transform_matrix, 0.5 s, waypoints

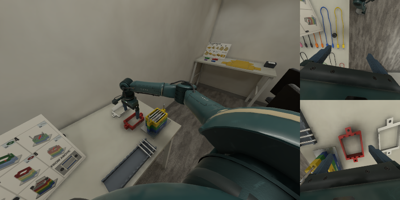R 558 -231 112, -1 0 -100, 97 23 -1, 110. L 132 459 227, 0 0 -100, -100 0 0, 110. Base. Head -36 37. Camera 100 -51 582, 64 -47 -61, -59 -81 0
right matrix: -0.229 0.973 -0.006 0.558 0.973 0.229 -0.003 -0.231 -0.001 -0.007 -1.000 0.112; gripper: 0.110
left matrix: -0.004 -1.000 0.002 0.132 -1.000 0.004 0.001 0.459 -0.001 -0.002 -1.000 0.227; gripper: 0.110
base: 0.000 0.000 0.000
head: -0.628 0.650

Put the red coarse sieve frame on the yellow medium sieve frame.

right matrix: -0.235 0.972 -0.002 0.558 0.972 0.235 0.005 -0.222 0.006 -0.001 -1.000 0.086
left matrix: -0.004 -1.000 0.002 0.131 -1.000 0.004 0.001 0.459 -0.001 -0.002 -1.000 0.227
